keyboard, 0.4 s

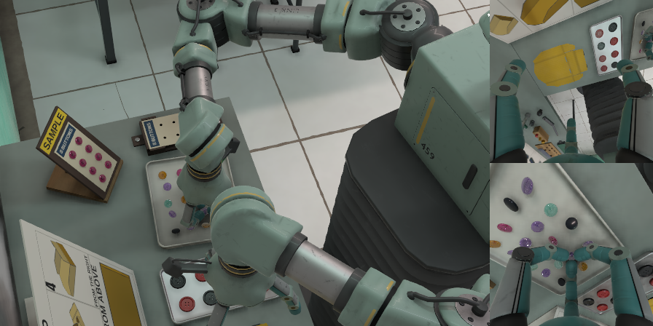R -21 1323 758, 0 100 0, 45 0 -89, 10, tips 0 -13 132, 11 6 132, -11 7 132. L 35 1091 471, 0 100 0, -48 0 88, 142, tips 0 82 147, 71 -41 147, -71 -41 147. Base. Camera 1331, 3 84 55, 100 -4 0

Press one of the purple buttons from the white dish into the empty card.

R> a1 r22 w16 x10 thumb 0 -1 1 index 1 1 1 middle -1 1 1
